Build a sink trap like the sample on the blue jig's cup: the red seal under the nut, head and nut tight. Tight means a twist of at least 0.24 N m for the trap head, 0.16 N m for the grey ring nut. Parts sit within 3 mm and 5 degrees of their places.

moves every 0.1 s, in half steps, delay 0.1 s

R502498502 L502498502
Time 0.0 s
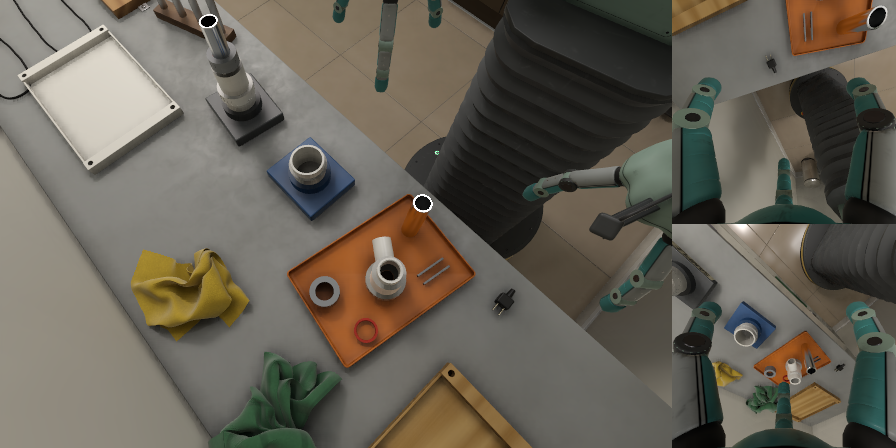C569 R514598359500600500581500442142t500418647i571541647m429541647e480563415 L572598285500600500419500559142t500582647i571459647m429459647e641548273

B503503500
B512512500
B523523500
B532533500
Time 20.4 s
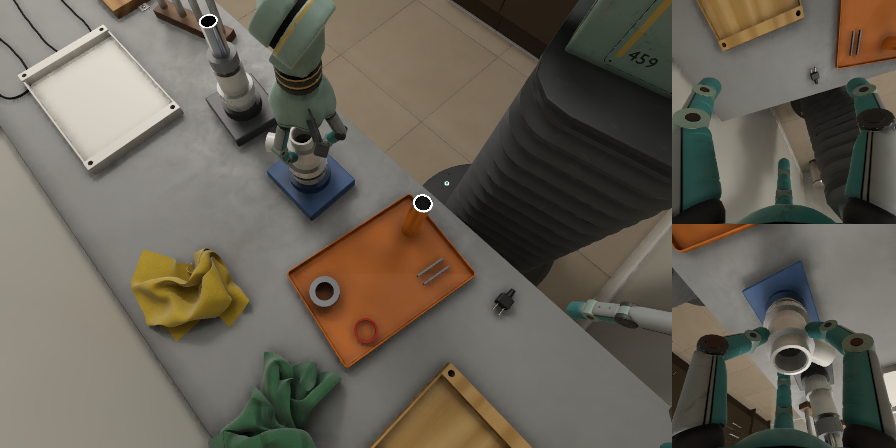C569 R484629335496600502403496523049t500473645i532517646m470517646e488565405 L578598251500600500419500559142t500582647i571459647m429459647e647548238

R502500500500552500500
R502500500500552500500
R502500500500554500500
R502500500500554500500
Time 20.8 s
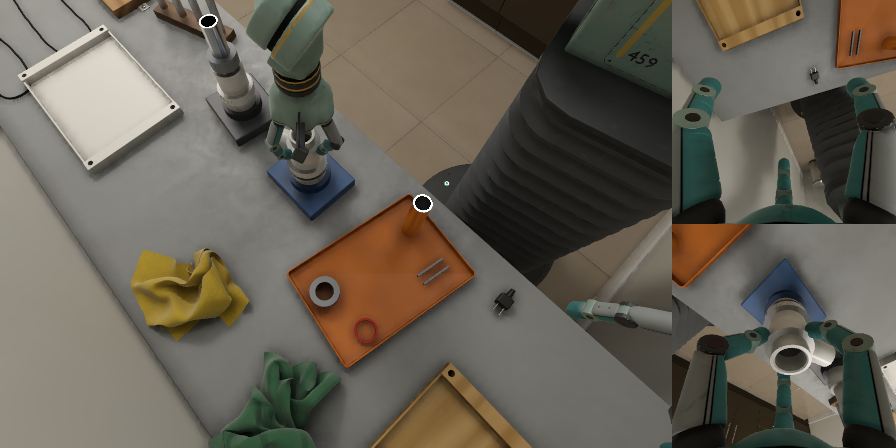C569 R483629335497600503414496550049t500473645i532517646m470517646e487566404 L578598251500600500419500559142t500582647i571459647m429459647e647548238

R502500500500554500500
R500500500502552500500
R500500502502552500500
R500500502500552500500
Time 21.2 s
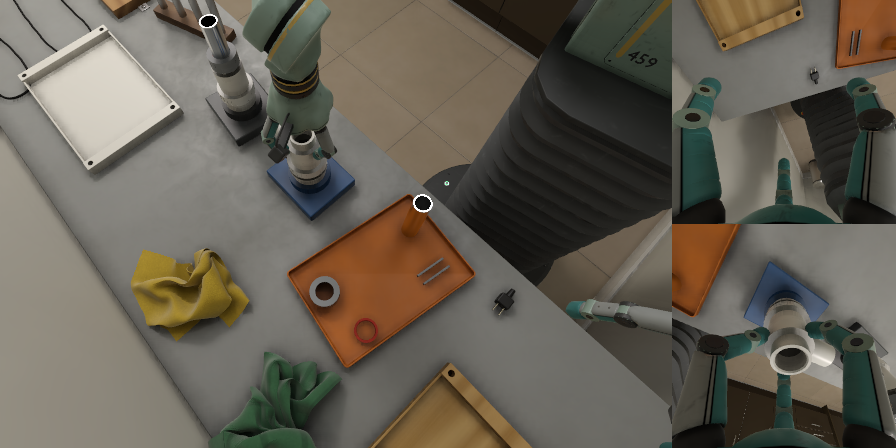C569 R483629334498600503432496573049t500473645i532517646m470517646e487567403 L578598251500600500419500559142t500582647i571459647m429459647e647548238

R500500502500552500500
R500500502500552500500
R500500502502552500500
R500500502502554500500
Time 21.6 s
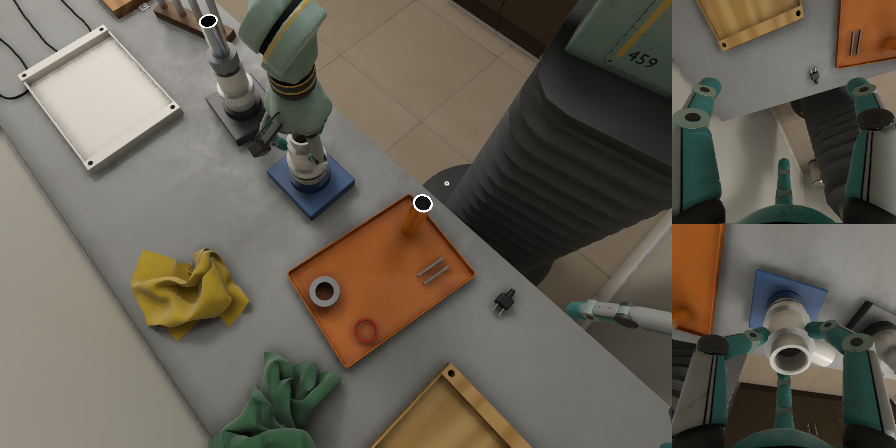C569 R483629334499600504456496590049t500473645i532517646m470517646e487568403 L578598251500600500419500559142t500582647i571459647m429459647e647548238

R500500502500550500500
R502500502500536500500
hold
hold
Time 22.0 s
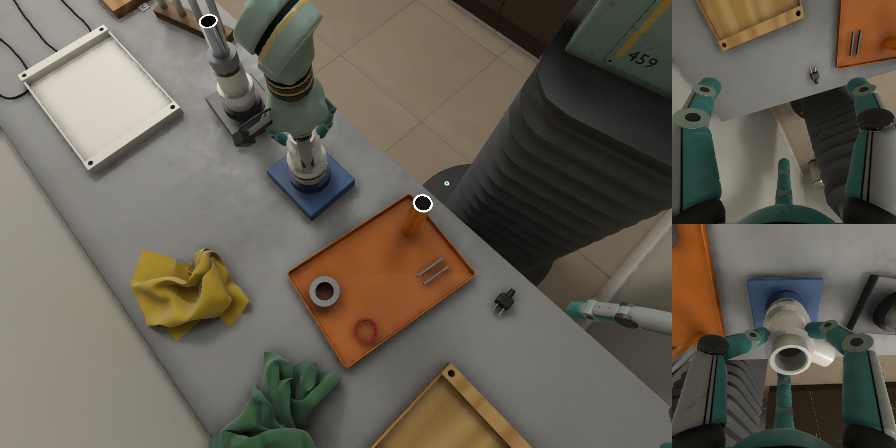C569 R482629334500600504481496598049t500473645i532517646m470517646e487569403 L578598251500600500419500559142t500582647i571459647m429459647e647548238

hold
hold
R503500504500504500500
R503500504500518500500
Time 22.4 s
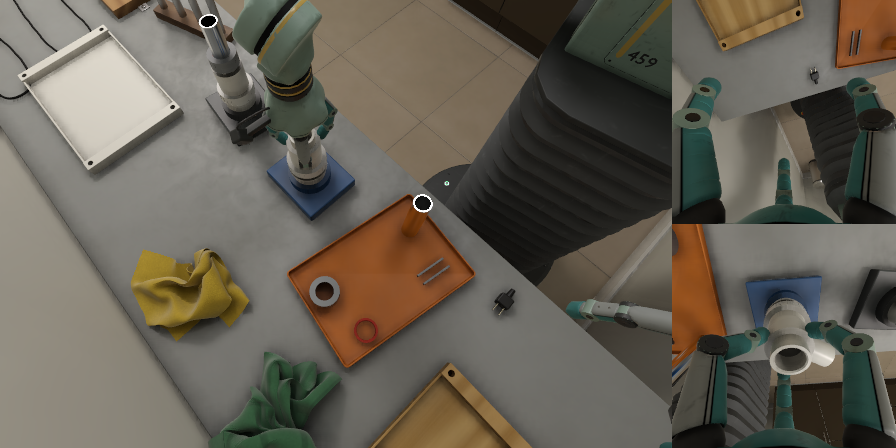C569 R482629334500600504485496599049t500473645i532517646m470517646e487569402 L578598251500600500419500559142t500582647i571459647m429459647e647548238

R503500504500532500500
R500500502502544500500
R500500502502548500500
R500500502502550500500
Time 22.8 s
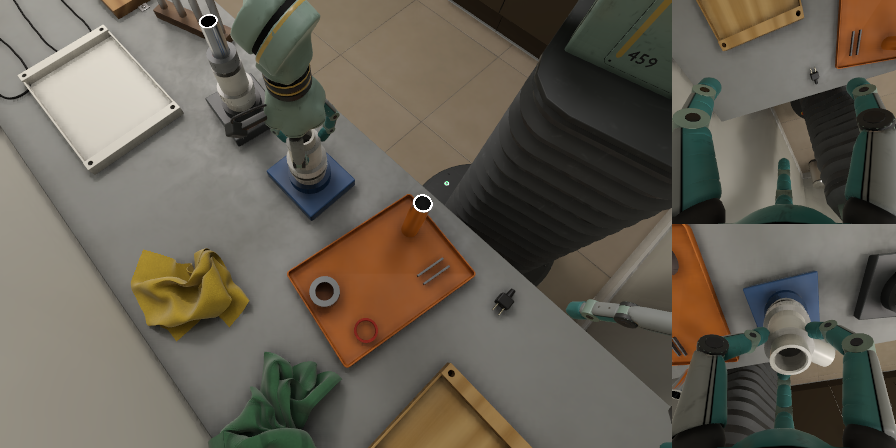C569 R482629334501600504502496600049t500473645i532517646m470517646e487569403 L578598251500600500419500559142t500582647i571459647m429459647e647548238

R501500504500552500500
R501500504500552500500
R501500504500552500500
R501500504500552500500
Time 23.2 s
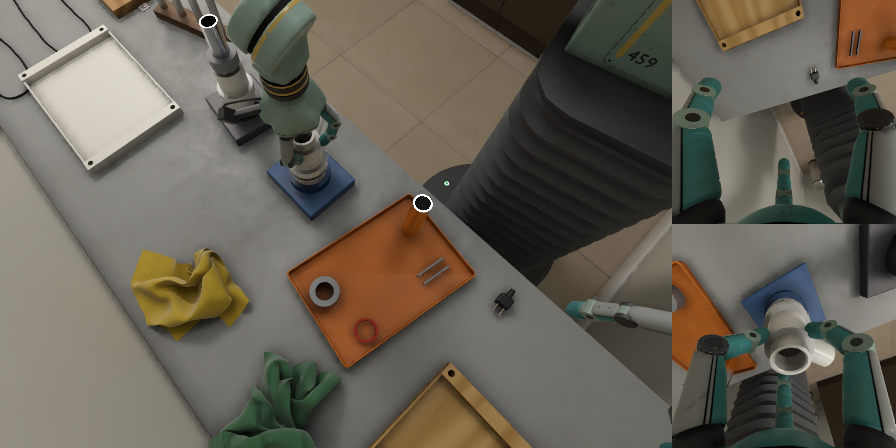C569 R481629334502600504526496596049t500473645i532517646m470517646e487570403 L578598251500600500419500559142t500582647i571459647m429459647e647548238

R501500504500550500500
R501500504500550500500
R501500504500550500500
R501500504500552500500
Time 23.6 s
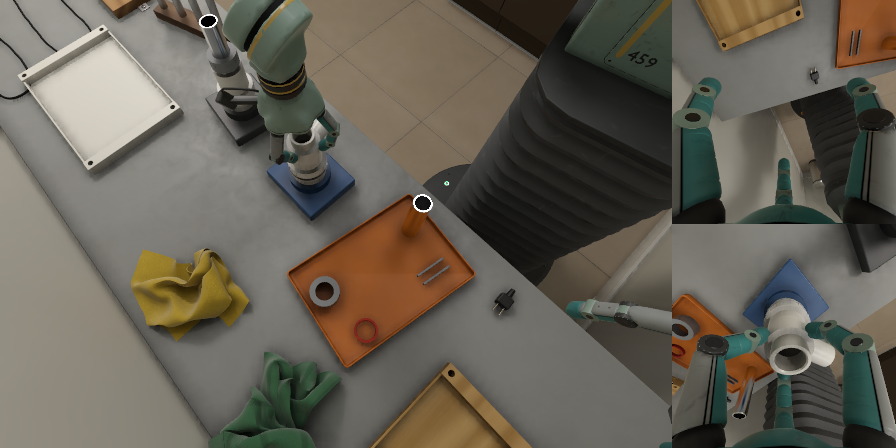C569 R480629334503600502555496583049t500473645i532517646m470517646e487571403 L578598251500600500419500559142t500582647i571459647m429459647e647548238

R501500504500552500500
R501500504500552498500
R501500506500552498500
R501500506500552500500
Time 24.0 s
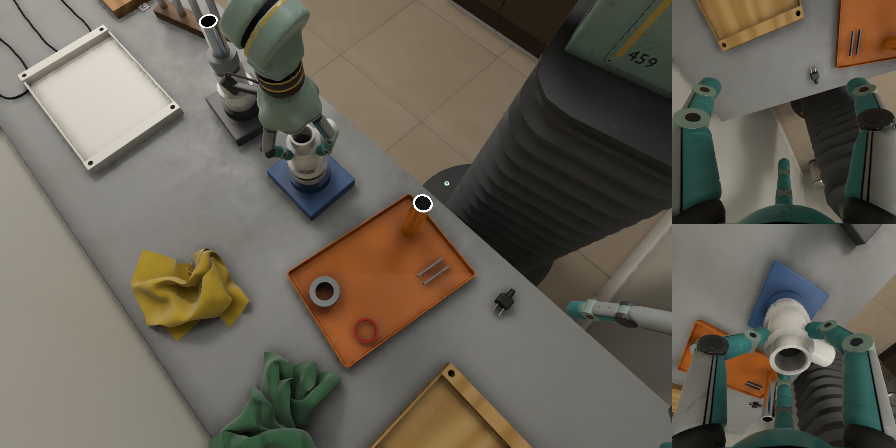C569 R480629334504600501577496564049t500473645i532517646m470517646e487572404 L578598251500600500419500559142t500582647i571459647m429459647e647548238

R503500506500552500500
R503500504502550500500
R503500506500550498500
R503500506500550498500
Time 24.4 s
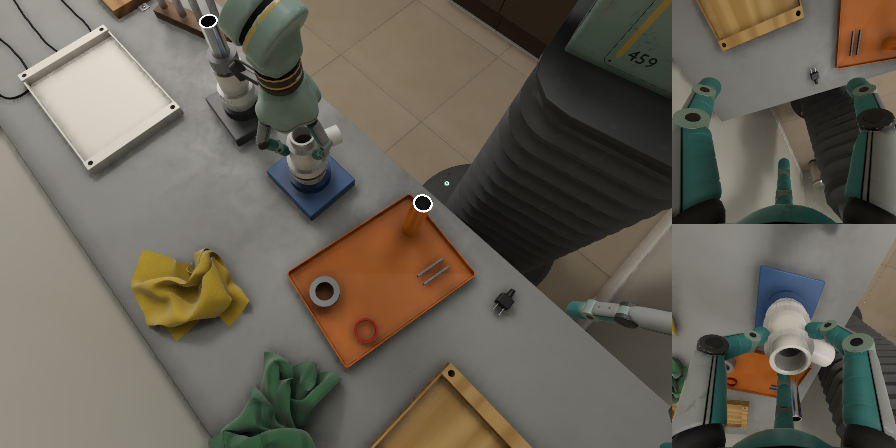C569 R480629335504600500592496540049t500473645i532517646m470517646e487573405 L578598251500600500419500559142t500582647i571459647m429459647e647548238

R503500506500552500500m548484469
R503500506500552500500
R503500506500552500500
R503500506500550500500
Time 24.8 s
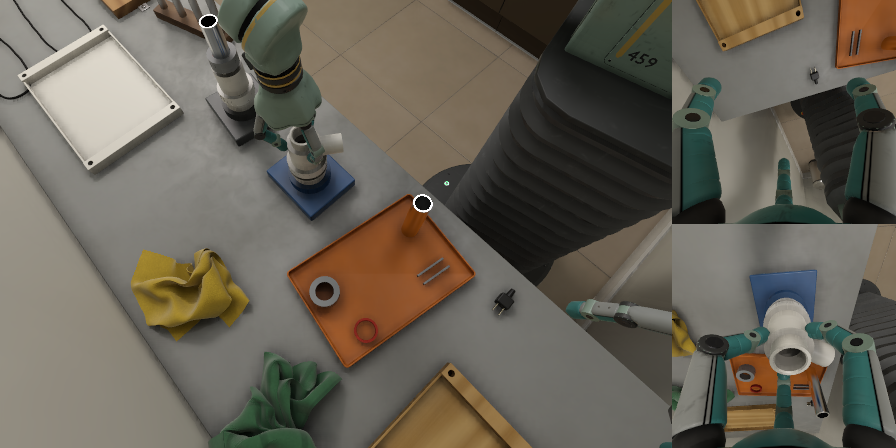C569 R480629335504600499599496515049t500473645i531517646m470517646e487574406 L578598251500600500419500559142t500582647i571459647m429459647e647548238

R503500506500550500500
R503500506500550500500
R503500506500550500500
R503500506500550498500
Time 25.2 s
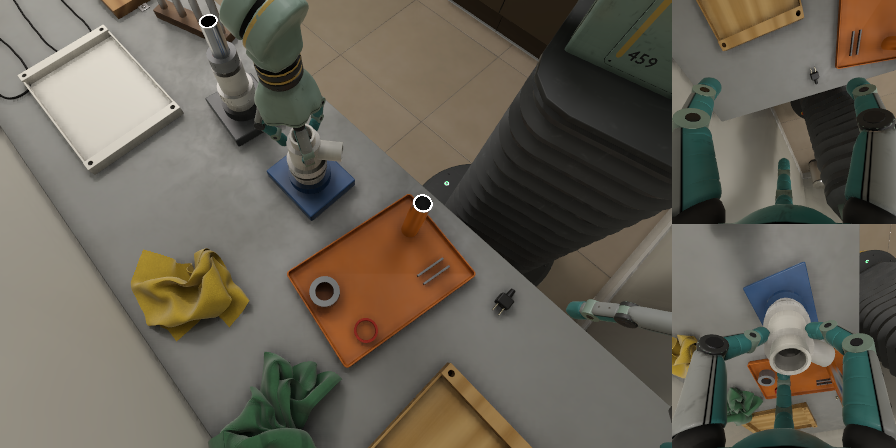C569 R480629336503600498599496484049t500473645i531517646m470517646e487575407 L578598251500600500419500559142t500582647i571459647m429459647e647548238

R503500506500552498500
R505500505500552500500
R505500505500552500500
R505500505500550500500
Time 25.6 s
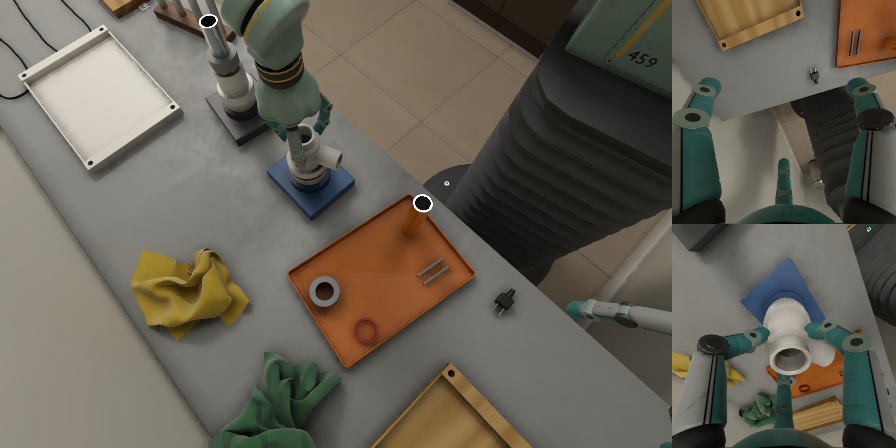C569 R480629337503600497590496456049t500473645i531517646m470517646e487576408 L578598251500600500419500559142t500582647i571459647m429459647e647548238

R505500505500550500500
R505500505500550500500
R505500505500552500500
R505500505500552500500
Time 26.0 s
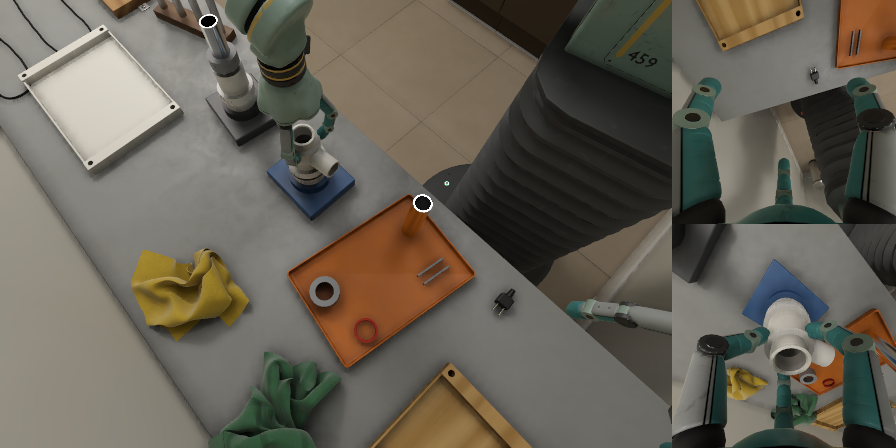C569 R480629337502600496577496436049t500473645i531517646m470517646e488577409 L578598251500600500419500559142t500582647i571459647m429459647e647548238

R505498505500552500500t500514495
R505500503500550500500
R505500503500550500500
R505500503500550500500
